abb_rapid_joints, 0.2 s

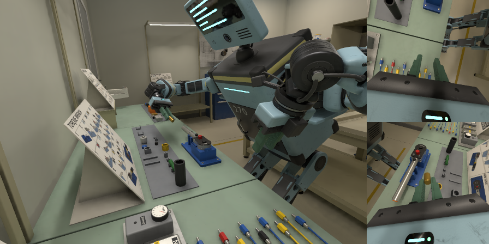R joints 93 68 -60 116 -49 68 -84, 416 -192 138, -17 81 -56, 88 38 28, 16. L joints 112 97 -64 135 124 -82 -50, 315 319 174, 0 -47 -89, -100 0 0, 30. Torso joints 331. Base. Camera 631 651 368, -31 -91 -28, -94 34 -6
T_ROB_R: MoveAbsJ [93.2,68.4,-59.8,115.9,-49.3,68.3,-84.1], vmax, fine, tool0;
T_ROB_R: g_MoveTo 16.0;
T_ROB_L: MoveAbsJ [112.2,97.3,-63.6,135.4,123.8,-82.4,-49.6], vmax, fine, tool0;
T_ROB_L: g_MoveTo 30.0;
Set_torso [330.7];
Set_base [0.0,0.0,0.0];

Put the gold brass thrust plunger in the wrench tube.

T_ROB_R: MoveAbsJ [87.5,75.1,-58.7,116.8,-41.8,65.6,-88.1], vmax, fine, tool0;
T_ROB_R: g_MoveTo 10.1;
T_ROB_L: MoveAbsJ [112.2,97.2,-63.6,135.4,123.8,-82.4,-49.6], vmax, fine, tool0;
Set_base [0.0,-0.1,0.0];
